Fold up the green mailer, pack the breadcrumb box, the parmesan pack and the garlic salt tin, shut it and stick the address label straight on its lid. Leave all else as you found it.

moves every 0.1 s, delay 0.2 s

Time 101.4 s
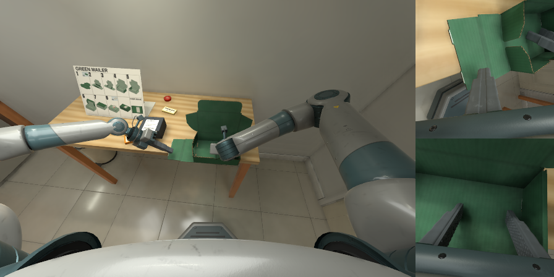C551 R518659357504584554600500492080e592570337 L449652350567574503574434487000e349568294 E500552

L471519491492500501500
L482522492494500500500
L494525494
L504528496
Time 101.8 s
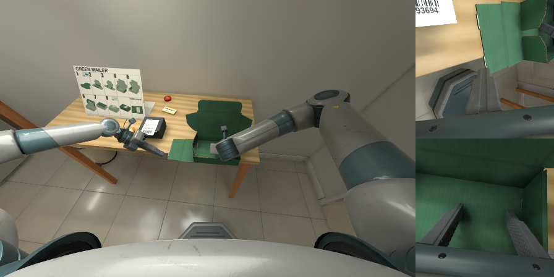C551 R518659357504584554600500492080e592570337 L437658347567574496574433493000e346570289 E500552

L508528497
L507521498500500501500
hold
hold
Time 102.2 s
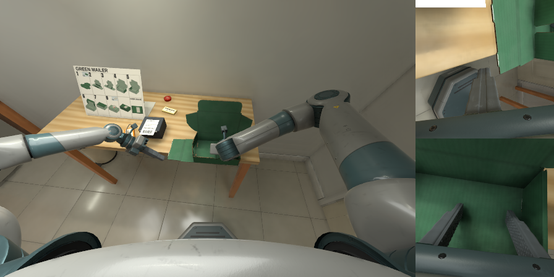C551 R518659357504584554600500492080e592570337 L438665346567574495574433494000e348573290 E500552

hold
hold
hold
L509501499e504499507
L517503498
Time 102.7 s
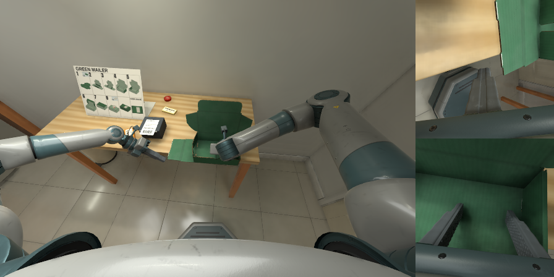C551 R518659357504584554600500492080e592570337 L438668346567574495574433494000e349575291 E500552

L525505497
L526504496
L520493498
L511481499
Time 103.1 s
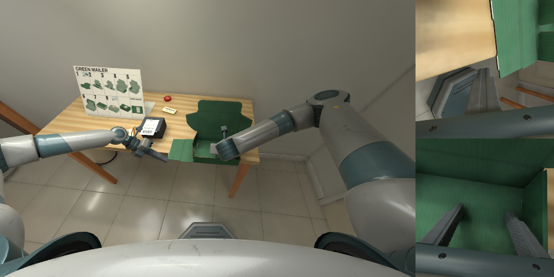C551 R518659357504584554600500492080e592570337 L443669345567574495574433494000e350575293 E500552

L505472500
L505467500
L507466500e496482501
L509465500
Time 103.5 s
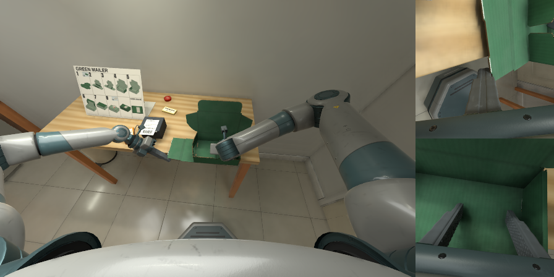C551 R518659357504584554600500492080e592570337 L447664345567574495574433494000e351574294 E500552

L513465500
L516465500
L521465499
L525466499
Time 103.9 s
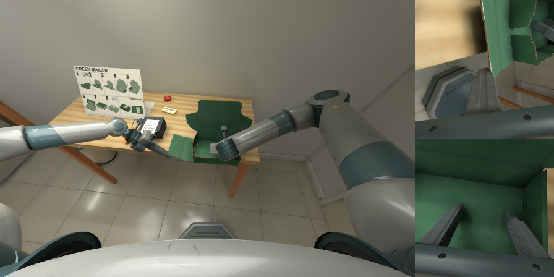C551 R518659357504584554600500492080e592570337 L449653345566575495574433494000e349568294 E500552

L528468498
L529471498
L529475500e511489517
L528479504
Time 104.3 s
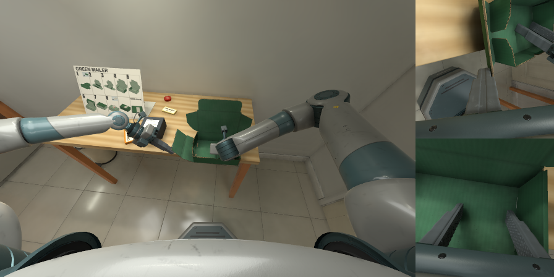C551 R518659357504584554600500492080e592570337 L456643344566575495574433494000e350564296 E500552

L528482510500500501500
L529485516
L530487521500500502500
L531489522500500503500
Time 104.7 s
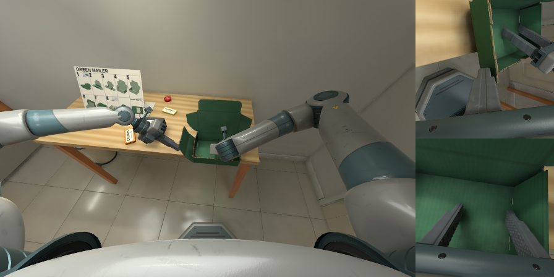C551 R518660357504584554600500492080e592571337 L465637347566575495575434494000e355561304 E500552

L532491522501500504500e530489534
L533493520501500506500
L532494516501500507500
L530494513501500509500
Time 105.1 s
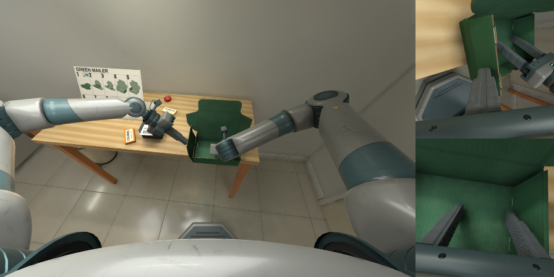C551 R518660357504584554600500492080e592570337 L474634352564577494577436494000e361559311 E500552

L527498509501500510500
L524502506502500511500
L517504503
L511502502501499505500
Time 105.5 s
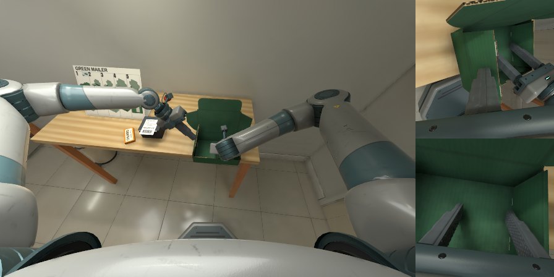C551 R518659357504584554600500492080e592570337 L482632356556583495582444493000e371553321 E500552

hold
R501509499
hold
hold
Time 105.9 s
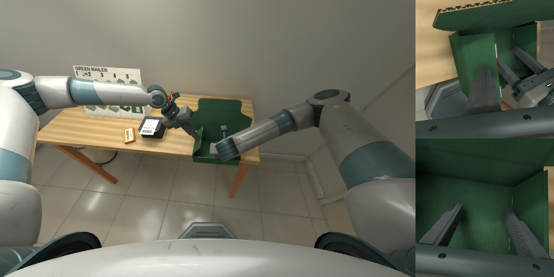C551 R518659357504584554600500492080e592570337 L486633357551586496586449493000e377550326 E500552

L500503500500500503516
L499507500500500506536
L497510499501500509500
L495512499501500511520
L492513500501500512500
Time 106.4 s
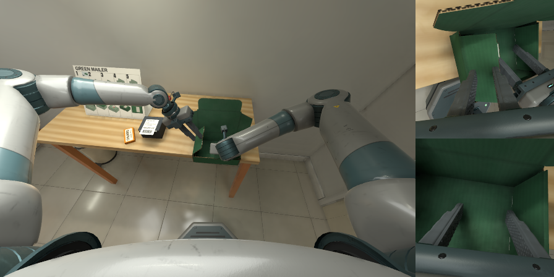C551 R518659357504584554600500492080e592570337 L486633357549587496587451494036e379549326 E500552

L492512500501501513515
L492512500501501514500e523487513
L493512500501500514503
L495512500501500514500
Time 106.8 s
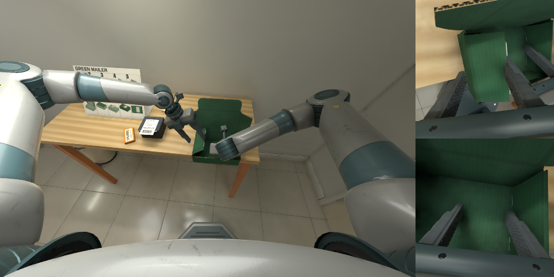C551 R518659357504584554600500492080e591570337 L483637357538593497592462493072e384545330 E500552

L498513500501500514500
L500513500501500513500
L502513500501500511500
L502512500501500509500
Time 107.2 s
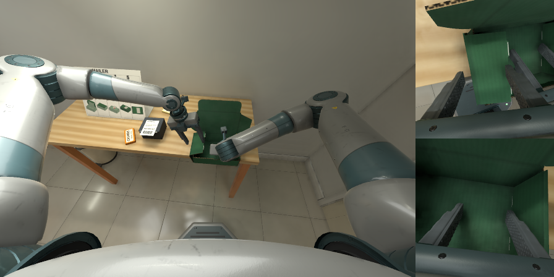C551 R518661357504584554600500492080e591571337 L482642357526597498596474493076e390545333 E500552

L502510500501500506491
L503507500500501504500
L504504500500500502493
L505503499
